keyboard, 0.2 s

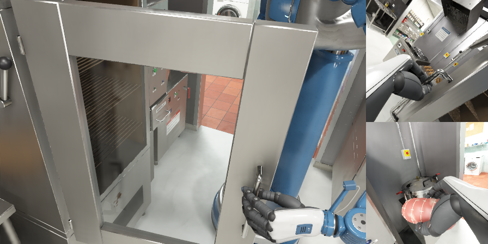R 88 719 1678, -75 65 11, -5 -22 97, 81, tips 21 13 177, 29 115 178, 5 116 178, -18 112 173, -39 113 155. L 220 628 574, -59 15 79, 80 2 60, 0, tips 20 -66 173, 28 -76 179, 6 -69 177, -19 -74 173, -40 -85 155. Camera 1784, 3 57 82, 100 -4 0

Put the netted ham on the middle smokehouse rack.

R> d5 s53 q2 x15 thumb -2 0 0
